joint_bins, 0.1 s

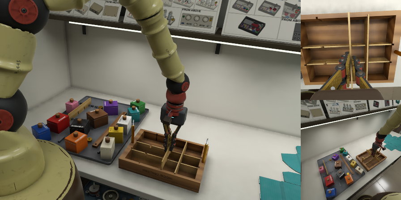R joints 9 21 38 90 1 31 -35, 574 -80 952, 0 1 -100, 42 -91 -1, 3. Torso joints 344. Base. Camera -55 -549 1545, 65 61 -45, 71 -70 6

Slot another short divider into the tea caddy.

128 128 128 128 128 128 128 0 128 128 128 128
